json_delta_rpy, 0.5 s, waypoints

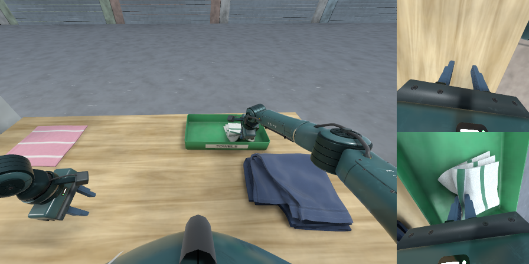R 691 -221 838, 39 1 -92, 92 -1 39, 10. L 314 324 922, 17 -15 -97, -98 -1 -18, 40. Base. Head 0 42. Camera 113 0 1382, 74 0 -67, 0 -100 0

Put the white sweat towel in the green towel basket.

{"right": {"position": {"x": -1.2, "y": -0.2, "z": -3.6}, "rotation": {"roll": 0.0, "pitch": 1.4, "yaw": -0.5}, "grip": 0.05}}
